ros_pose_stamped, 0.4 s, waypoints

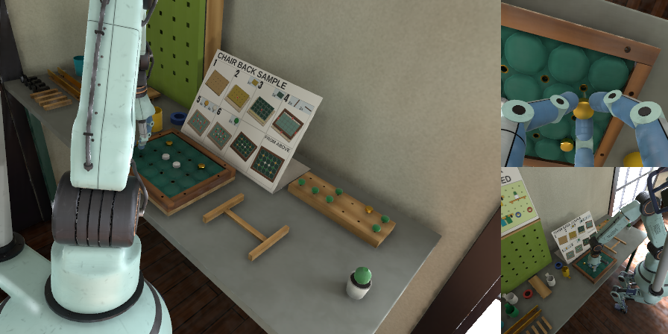R 315 266 85, 0 0 -100, 47 88 0, 14, tips 0 -15 146, 12 7 146, -14 8 147. Base. Camera -320 -393 678, 73 35 -59, 50 -86 12
pose: {position: {x: 0.3146, y: 0.2660, z: 0.0852}, orientation: {x: 0.240, y: 0.971, z: -0.002, w: 0.001}}
gripper: {position: 0.0145}
thumb: {thumb_x: 0.0000, thumb_y: -0.0154, thumb_z: 0.1461}
index: {index_x: 0.0120, index_y: 0.0068, index_z: 0.1463}
middle: {middle_x: -0.0144, middle_y: 0.0081, middle_z: 0.1466}
base: {forward: 0.0000, left: 0.0000, turn_left: 0.000}

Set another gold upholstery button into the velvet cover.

pose: {position: {x: 0.3140, y: 0.2654, z: 0.0781}, orientation: {x: 0.240, y: 0.971, z: -0.001, w: 0.001}}
gripper: {position: 0.0005}
thumb: {thumb_x: 0.0000, thumb_y: -0.0073, thumb_z: 0.1421}
index: {index_x: 0.0010, index_y: 0.0018, index_z: 0.1403}
middle: {middle_x: -0.0023, middle_y: 0.0011, middle_z: 0.1395}
base: {forward: -0.0001, left: 0.0000, turn_left: 0.000}
